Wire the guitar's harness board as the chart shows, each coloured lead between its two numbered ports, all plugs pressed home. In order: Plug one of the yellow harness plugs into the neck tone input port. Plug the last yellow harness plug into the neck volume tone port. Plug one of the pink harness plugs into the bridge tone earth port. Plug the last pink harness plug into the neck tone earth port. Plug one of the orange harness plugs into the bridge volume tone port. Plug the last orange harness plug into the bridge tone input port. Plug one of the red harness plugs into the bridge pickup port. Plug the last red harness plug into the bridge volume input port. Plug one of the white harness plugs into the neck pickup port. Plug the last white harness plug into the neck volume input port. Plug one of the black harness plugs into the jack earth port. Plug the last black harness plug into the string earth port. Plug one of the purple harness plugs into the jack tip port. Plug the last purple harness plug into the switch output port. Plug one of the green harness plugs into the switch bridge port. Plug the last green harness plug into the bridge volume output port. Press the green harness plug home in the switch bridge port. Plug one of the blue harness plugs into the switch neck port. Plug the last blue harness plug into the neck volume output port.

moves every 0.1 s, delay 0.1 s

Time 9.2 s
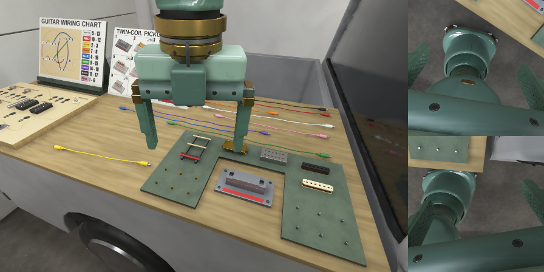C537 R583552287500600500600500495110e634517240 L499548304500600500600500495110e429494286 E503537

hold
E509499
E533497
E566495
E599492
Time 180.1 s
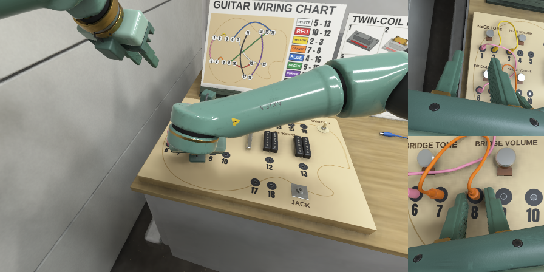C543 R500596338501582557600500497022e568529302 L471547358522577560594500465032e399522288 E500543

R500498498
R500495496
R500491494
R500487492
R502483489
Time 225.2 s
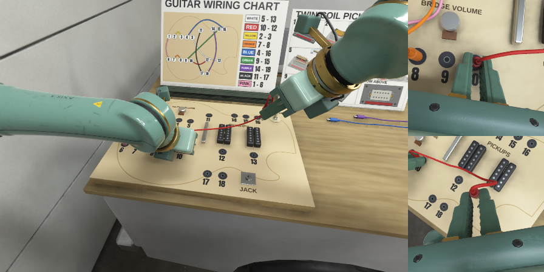C543 R534562331466582546580500559010e619533279 L488595338514582555597500476011e410538297 E500543

L499497500
L499499500501500500514
L499499500501500500511
hold
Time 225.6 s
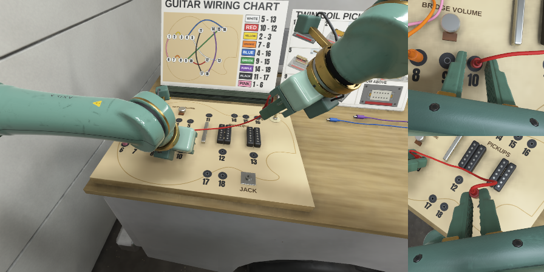C543 R534562331466582546580500559010e619533279 L488594339514582556597500476023e409538297 E500543

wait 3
L500500499
hold
hold
L500498498
L499495496
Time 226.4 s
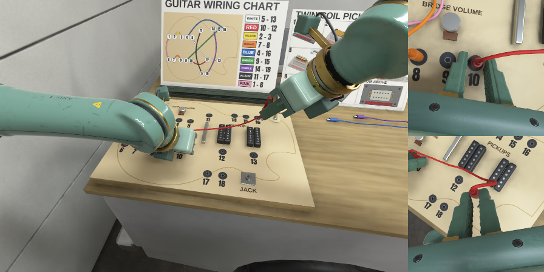C543 R534562331466582546580500559010e619533279 L487595339514582556597500476022e409538297 E500543

L499491494
L498488492
L497483491
L495478492500500500505
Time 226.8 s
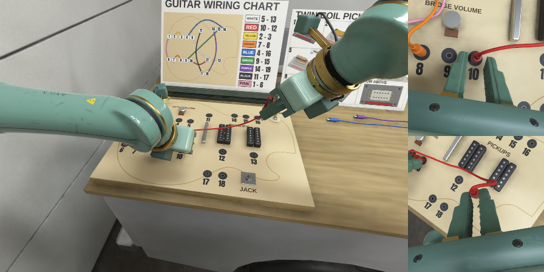C543 R534562331466582546580500559010e619533279 L487591337514582556597500476022e408535296 E500543

L493475496500501500500
L491472502501501500504
L488469509501501500500
L486466515501501500500
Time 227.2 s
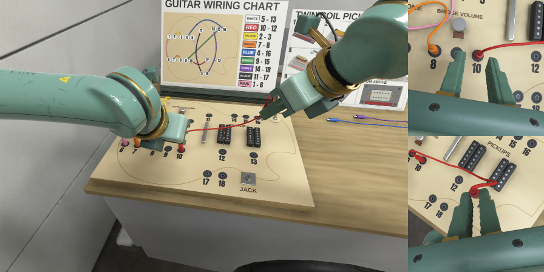C543 R534562331466582546580500559010e619533279 L484581335515581556597500475027e405529293 E500543

L486465518501501500500
L486465520501501499504
L486465520502502499500
L487467519
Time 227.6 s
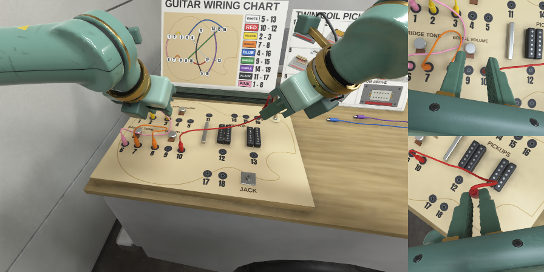C543 R534562331466582546581500559010e619533279 L478566343516581557596500473030e400524290 E500543

L489472516501501500500
L491477512501501500500
L493484509
L495489506501500500505
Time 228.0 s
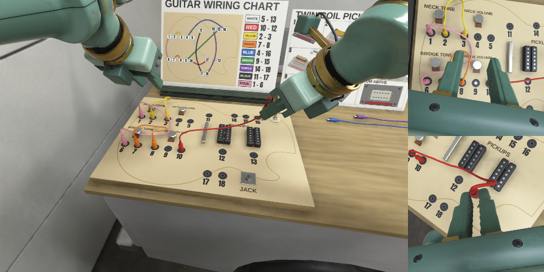C543 R534562331466582546581500559010e619533279 L473554350518580558596500471031e398521287 E500543

hold
L500498500501500500497
hold
hold
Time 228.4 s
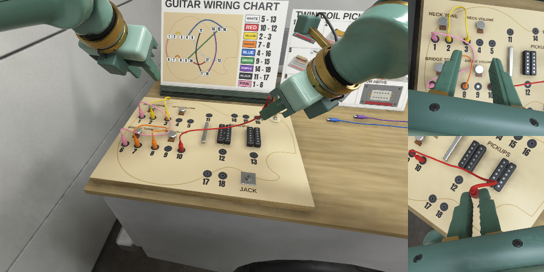C543 R534562331466582546580500559010e619533279 L472551351518579559596500471033e398520287 E500543

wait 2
R498501500500502500500
R496504502500503500500
R493507504500506500500
R491509506500509500500
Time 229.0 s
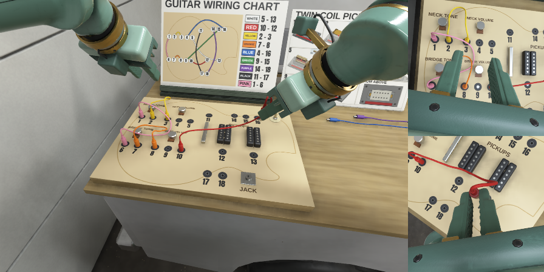C543 R533563331467582547582500558010e618533280 L472551351518579559596500471033e398520287 E500543

R487512508501512500500
R485515510501514500500
R483517511500515500500
R483518511500515500500
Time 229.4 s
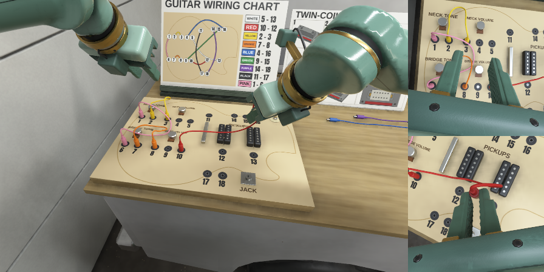C543 R528569335475582552590500543010e611533286 L472551351518579559596500471033e398520287 E500543

R483519508501515500500
R484519506501514500500
R485519502500513500500
R487519498500511500500
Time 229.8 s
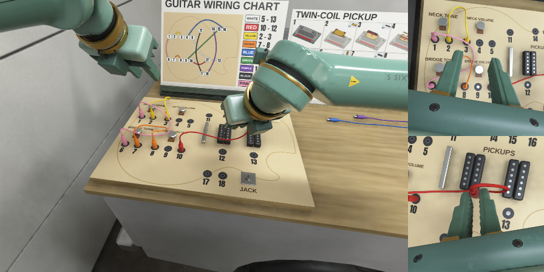C543 R521577339487582556598500522010e599534294 L472551351518579559596500471033e398520287 E500543

R490518494500509500500e481496508
R492517492500507500500e484491506
R494515491500506500500e486491504
R495512492500505500500e488492503
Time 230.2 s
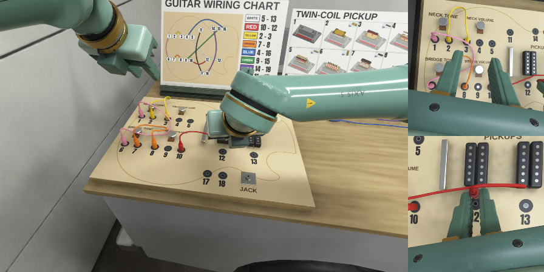C543 R516585337496582557600500507010e590533298 L472551351518579559596500471033e398520287 E500543

R496508494500503500500
R498505496e495495501
R500502498500501500500
R500500499
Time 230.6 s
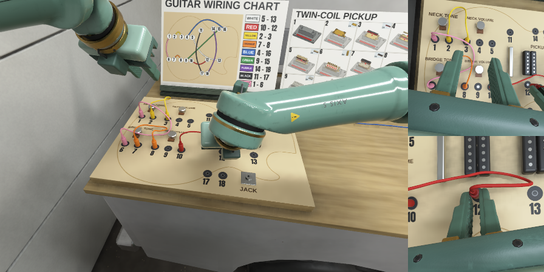C543 R515589335499582558600500502010e586531299 L472551351518579559596500471033e398520287 E500543

hold
hold
R500501500
R500503500
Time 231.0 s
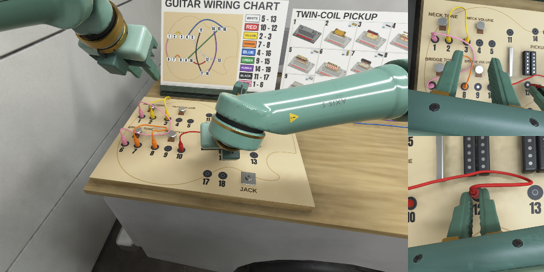C543 R514590335499582558600500502010e586530299 L472551351518579559596500471033e398520287 E500543

R501504500
R501504500
R500503500
R500503500
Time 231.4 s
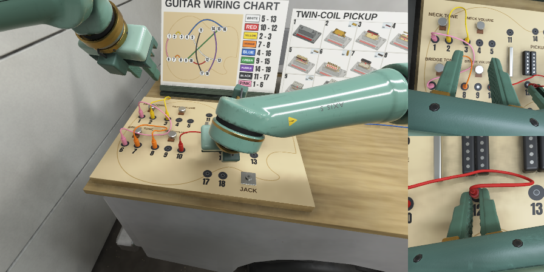C543 R515592335499582558600500502010e586531299 L472551351518579559596500471033e398520287 E500543

R500502499
R500502499
R500502499
R500502499
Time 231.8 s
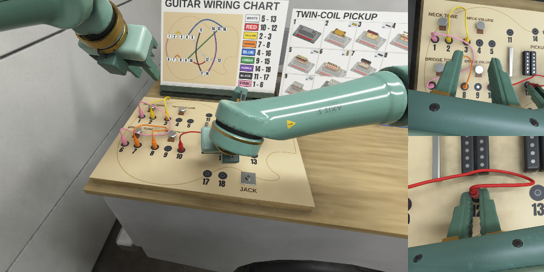C543 R515593335499581558600500502010e586532299 L472551351518579559596500471033e398520287 E500543

R500502499
hold
hold
R500503499
R500504499e499497500
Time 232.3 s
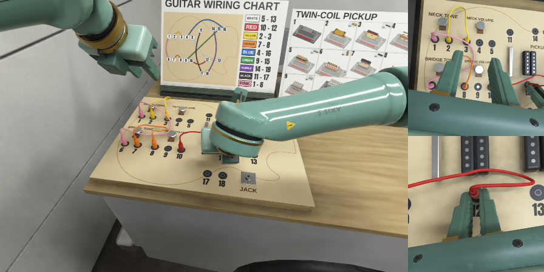C543 R515593335499581558600500502010e586532299 L472551351518579559596500471033e398520287 E500543

R500505499
R500506499e498496500
R500507499
R500508499
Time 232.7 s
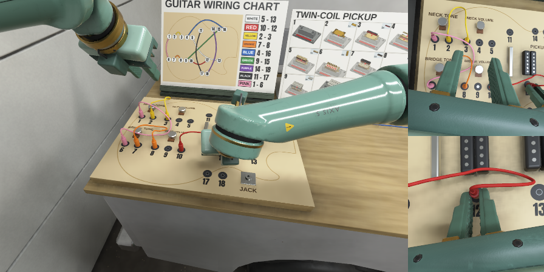C543 R515594336499581559600500502010e585531299 L472551351518579559596500471033e398521287 E500543

R500507499
R500506499
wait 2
R500505499
R500503499
R500501499
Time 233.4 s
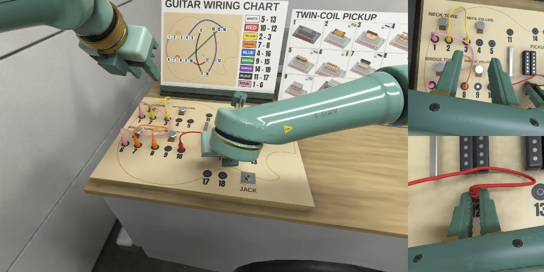C543 R515595336499581559600500502010e585531300 L472551351518579559596500471033e398521287 E500543

R500500499
R500498499
R500497499
hold
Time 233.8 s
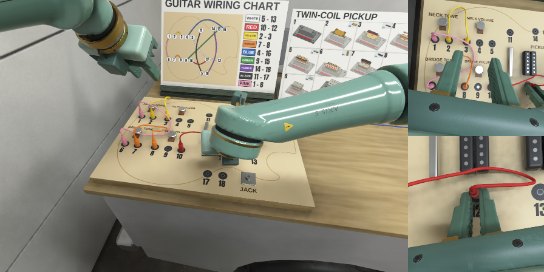C543 R515595335499582558600500502010e585530299 L472551351518579559596500471033e398520287 E500543

hold
R499498499
R499500499501500500514
R500500499501500500512
R500500499
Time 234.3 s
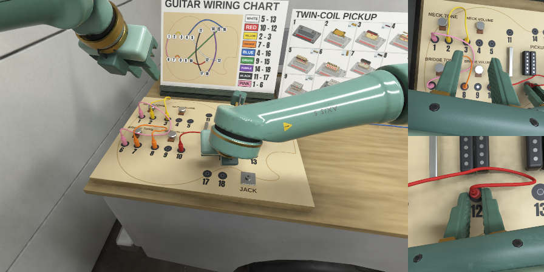C543 R514595336499582558600500502023e585530299 L472551351518579559596500471033e398520287 E500543

hold
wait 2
R500497498
R500495496
R500491493
